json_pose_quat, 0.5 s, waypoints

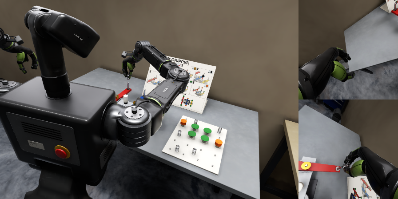R 595 3 186, 0 0 -100, 56 83 0, 10, tips 15 35 124, 24 58 125, 6 61 125, -10 42 57, -22 41 52. L 328 422 265, 0 0 -100, -100 0 0, 42, tips 15 -19 124, 23 -76 125, 6 -76 125, -10 -40 66, -21 -39 59. Base. Camera -358 -343 660, 83 18 -53, 25 -97 6
{"right": {"position": [0.595, 0.003, 0.186], "rotation": [0.002, 0.294, 0.956, 0.001], "gripper": 0.010, "thumb": [0.015, 0.035, 0.124], "index": [0.024, 0.058, 0.125], "middle": [0.006, 0.061, 0.125], "ring": [-0.010, 0.042, 0.057], "little": [-0.022, 0.041, 0.052]}, "left": {"position": [0.328, 0.422, 0.265], "rotation": [0.000, 0.708, -0.706, 0.000], "gripper": 0.042, "thumb": [0.015, -0.019, 0.124], "index": [0.023, -0.076, 0.125], "middle": [0.006, -0.076, 0.125], "ring": [-0.010, -0.040, 0.066], "little": [-0.021, -0.039, 0.059]}, "base": [0.000, 0.000, 0.000]}

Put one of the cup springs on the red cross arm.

{"right": {"position": [0.592, 0.003, 0.179], "gripper": 0.000, "thumb": [0.015, 0.042, 0.122], "index": [0.024, 0.057, 0.124], "middle": [0.006, 0.057, 0.123], "ring": [-0.010, 0.043, 0.056], "little": [-0.021, 0.041, 0.052]}, "left": {"gripper": 0.043, "little": [-0.022, -0.039, 0.059]}}
